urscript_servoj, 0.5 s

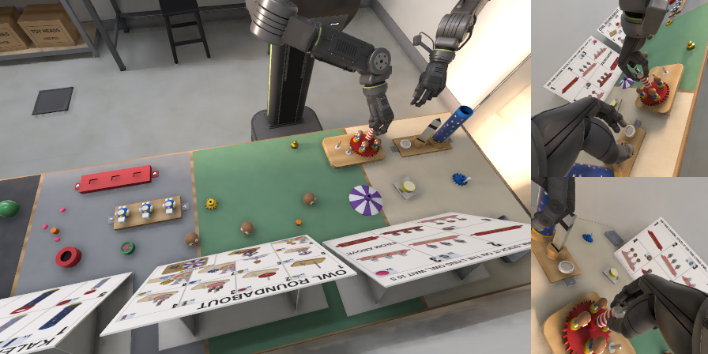R joints 106 12 -113 97 -117 58 -98, 546 52 112, 3 -1 -100, 96 28 2, 12, tips 13 26 104, 20 49 106, 5 51 106, -9 36 47, -18 35 43. L joints 118 66 -119 122 79 -47 31, 486 209 150, 0 0 -100, -86 51 -1, 26, tips 13 -20 105, 20 -58 105, 5 -59 105, -9 -34 55, -18 -34 49. Torso joints 632. Base. Camera 977 -424 726, -48 14 -87, 24 97 3
servoj([1.8506, 0.2130, -1.9786, 1.6886, -2.0452, 1.0085, -1.7191]) # right
rq_move(218) # right
set_thumb([0.013, 0.026, 0.104]) # right
set_index([0.020, 0.049, 0.106]) # right
set_middle([0.005, 0.051, 0.106]) # right
set_ring([-0.009, 0.036, 0.047]) # right
set_little([-0.018, 0.035, 0.043]) # right
servoj([2.0575, 1.1517, -2.0856, 2.1309, 1.3797, -0.8263, 0.5349]) # left
rq_move(172) # left
set_thumb([0.013, -0.020, 0.105]) # left
set_index([0.020, -0.058, 0.105]) # left
set_middle([0.005, -0.059, 0.105]) # left
set_ring([-0.009, -0.034, 0.055]) # left
set_little([-0.018, -0.034, 0.049]) # left
set_torso([0.632])
set_base([0.000, 0.000, 0.0000])

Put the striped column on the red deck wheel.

servoj([1.8237, 0.2043, -1.9948, 1.6833, -2.0816, 0.9984, -1.6943]) # right
rq_move(253) # right
set_thumb([0.014, 0.039, 0.100]) # right
set_index([0.018, 0.042, 0.103]) # right
set_middle([0.005, 0.044, 0.103]) # right
set_little([-0.018, 0.034, 0.043]) # right
rq_move(171) # left
set_thumb([0.012, -0.019, 0.105]) # left
set_base([0.000, 0.000, 0.0002])
